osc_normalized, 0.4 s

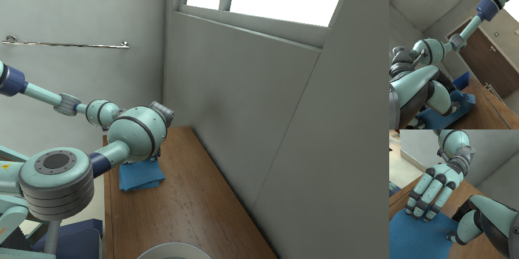R 588 -56 51, 0 -21 -98, 0 98 -21, 11, tips 15 32 125, 21 59 126, 4 58 126, -13 51 122. L 496 -60 49, 0 -73 -68, 1 68 -73, 10, tips 14 -35 123, 21 -61 126, 4 -60 126, -13 -56 122. Camera 473 -627 548, 37 76 -53, 92 -37 11

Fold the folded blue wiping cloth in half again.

[0.006, 0.114, -0.056, 0.000, 0.000, 0.000, 1.00, 0.000, 0.000, 0.000, 0.000, 0.000, 0.000, 0.000, 0.000, 0.000, 0.000, 0.000, 0.000, -0.001, 0.112, -0.054, 0.151, 0.005, 0.002, 1.00, 0.000, 0.000, 0.000, 0.000, 0.000, 0.000, 0.000, 0.000, 0.000, 0.000, 0.000, 0.000]
